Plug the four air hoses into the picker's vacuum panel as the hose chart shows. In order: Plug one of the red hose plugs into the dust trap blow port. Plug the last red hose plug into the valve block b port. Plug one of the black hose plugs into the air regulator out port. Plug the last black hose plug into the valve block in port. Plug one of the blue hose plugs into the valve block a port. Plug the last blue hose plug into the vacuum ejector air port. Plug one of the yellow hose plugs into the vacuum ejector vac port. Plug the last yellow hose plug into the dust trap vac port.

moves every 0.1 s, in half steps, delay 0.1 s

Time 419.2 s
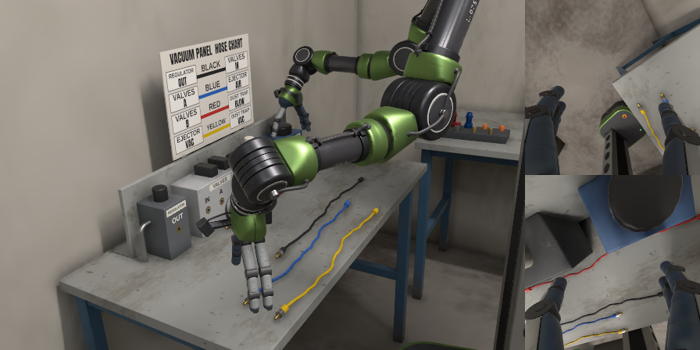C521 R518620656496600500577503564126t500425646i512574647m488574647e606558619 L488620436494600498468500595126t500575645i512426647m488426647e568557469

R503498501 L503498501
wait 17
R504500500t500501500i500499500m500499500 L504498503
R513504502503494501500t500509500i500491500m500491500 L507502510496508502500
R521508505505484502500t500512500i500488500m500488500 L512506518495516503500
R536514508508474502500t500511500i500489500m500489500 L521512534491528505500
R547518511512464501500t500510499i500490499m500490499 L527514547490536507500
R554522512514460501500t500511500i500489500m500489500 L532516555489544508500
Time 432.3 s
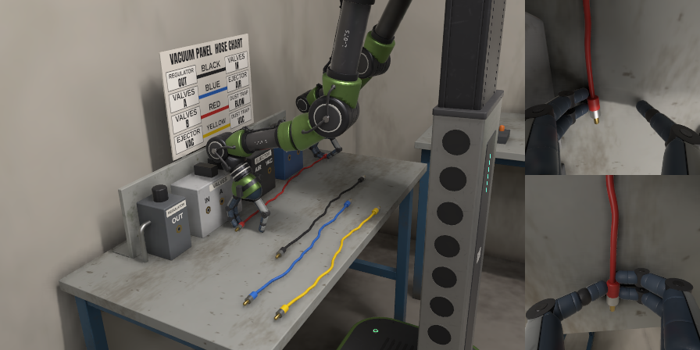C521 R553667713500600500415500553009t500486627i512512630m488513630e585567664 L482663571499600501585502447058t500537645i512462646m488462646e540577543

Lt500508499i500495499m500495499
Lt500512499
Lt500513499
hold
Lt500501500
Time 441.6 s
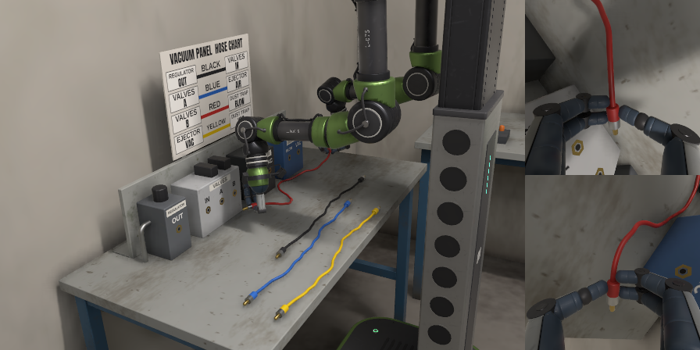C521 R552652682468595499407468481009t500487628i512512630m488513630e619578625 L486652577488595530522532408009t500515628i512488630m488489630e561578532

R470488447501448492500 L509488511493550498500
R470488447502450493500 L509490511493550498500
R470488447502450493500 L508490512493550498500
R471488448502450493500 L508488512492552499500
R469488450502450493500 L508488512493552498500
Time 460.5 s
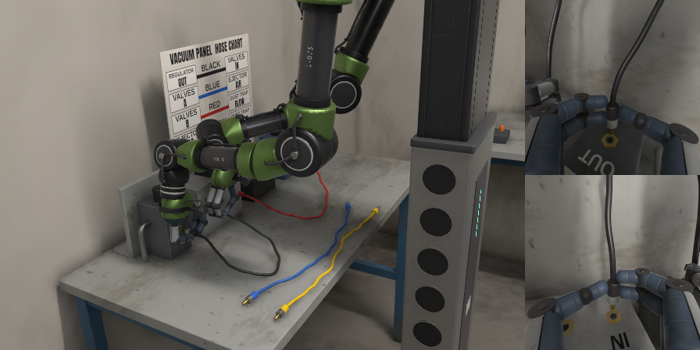C521 R465650561488598483454479414009t500487628i512513630m488514631e546570569 L448650536524590537449544426011t500514628i512486630m488486630e518578487

R485498516502490506500 L486498512
R483498514 L489498509
R484498512501498502500 L490498506
hold
R494498505t500505498m500494497 L495498504t500494497m500504498
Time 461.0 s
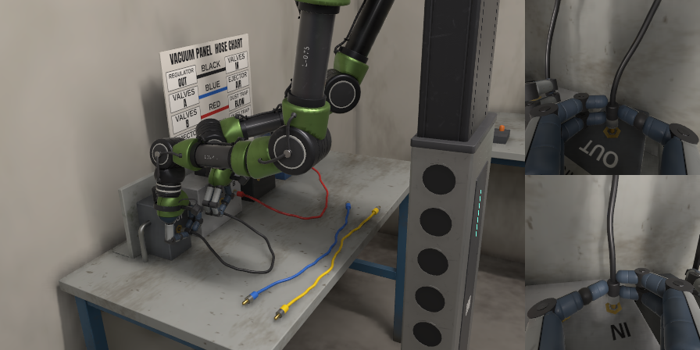C521 R462650563486598484460480411010t500487628i512513630m488514631e545569569 L445650538523590537449544426011t500514628i512486630m488486630e516578488

Rt500506497i500495497 Li500505498m500505498
Ri500494497m500493496 Lt500493496m500505497
Rt500507496 Li500506498m500506497
hold
R495498504t500511493i500491495m500489494 L495498504t500488493i500510495m500509495
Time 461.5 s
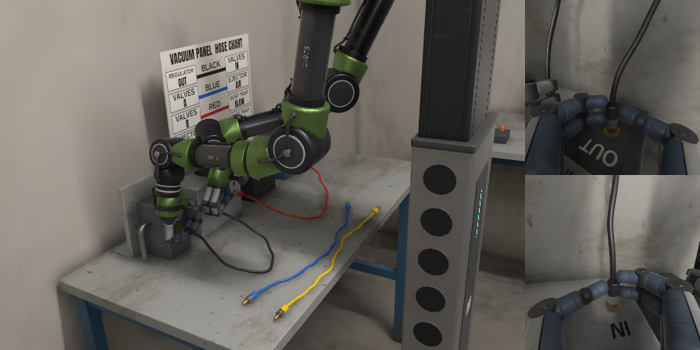C521 R461650563486598484460480411009t500487628i512513630m488514631e544569569 L445650538523590537449544426010t500514628i512486630m488486630e515577488

R492498507t500516488i500486492m500485491 L492498507t500483488i500514492m500514492
R488498508t500516488m500484491 L489498509
R484496512 L483496514i500515492m500515492
R481496514t500514491 L481496514
R476496515 L475494517
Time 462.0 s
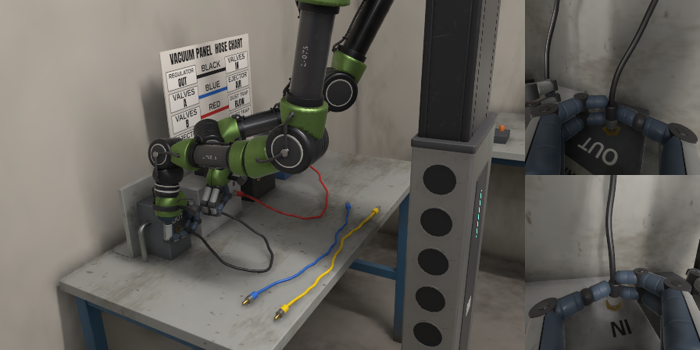C521 R460651564487598484460480411006t500490625i512511629m488514631e543568569 L444650538524590537449544426008t500512627i512486630m488487630e514577489

R472496519 L472496519
R467496520 L469496522
R476496515 L473496518
R487494509 L488496510
R495496504 L497498505
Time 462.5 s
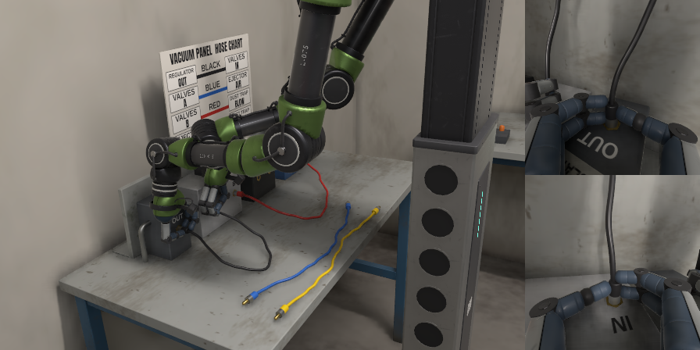C521 R459651565487598484460480410006t500490625i512511630m488515631e540567570 L443650539522590538449544426008t500512627i512486631m488487630e512577490

R506496498 L507498499
R512496495 L511498498
L511498498
hold
R509496498
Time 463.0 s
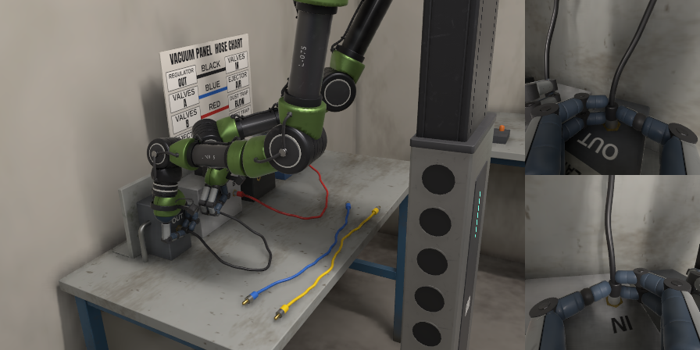C521 R459651565486598484460480411006t500490626i512511630m488514631e543568570 L443650539523590538448544426008t500512627i512486630m488487630e514577489

hold
hold
R506498498t500512492i500489493m500485491 L506498500t500486491i500513492m500513492
R504498499t500502498i500498497m500494495 Lt500496497i500504496m500504496
Rt500491502i500508500m500504498 L504498502t500507502i500494500m500494500
